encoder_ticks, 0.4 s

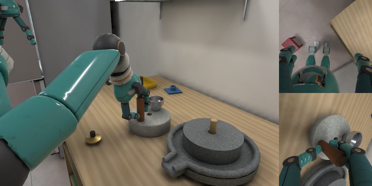R joints -36 41 77 135 -101 80 -163, 207 -582 80, 44 -21 -87, 79 -38 49, 15, tips 0 -16 143, 12 16 147, -12 17 147. L joints 140 32 -61 94 -66 106 10, 365 -74 271, 0 0 -100, 0 -100 0, 126, tips 0 75 145, 12 -74 147, -12 -74 147. Torso joints 355. Base. Camera -316 -671 357, 91 15 -38, 16 -99 -2
1638,2516,2929,3579,897,2963,190,15,0,-16,143,12,16,147,-12,17,147,3637,2406,1359,3119,1301,3250,2164,126,0,75,145,12,-74,147,-12,-74,147,355,0,0,2048

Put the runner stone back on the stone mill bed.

1609,2526,3050,3587,977,2979,198,0,0,10,130,12,-6,136,-12,-5,137,3636,2410,1360,3125,1302,3249,2166,126,0,75,145,12,-74,147,-12,-74,147,355,0,0,2048
